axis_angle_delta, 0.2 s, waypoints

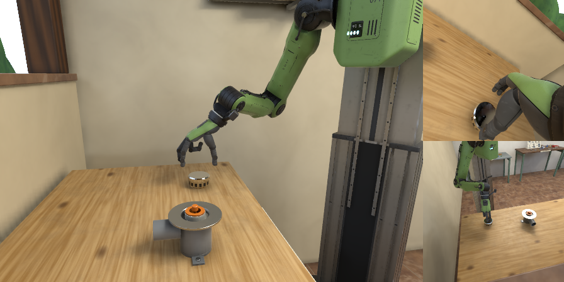R 407 -341 85, 0 0 -100, 77 -64 0, 86, tips 15 -4 124, 24 97 125, 6 97 125, -10 41 66. Base. Camera 913 287 357, -65 -72 -24, -75 67 0

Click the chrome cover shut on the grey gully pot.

position: -0.6 -0.8 -1.7; rotation: -0.08 0.16 0.98 0.3; gripper: 8.6; thumb: 0.0 0.0 0.0; index: 0.0 0.0 0.0; middle: 0.0 0.0 0.0; ring: 0.0 0.1 -0.1
base: 0.0 0.0 0.0
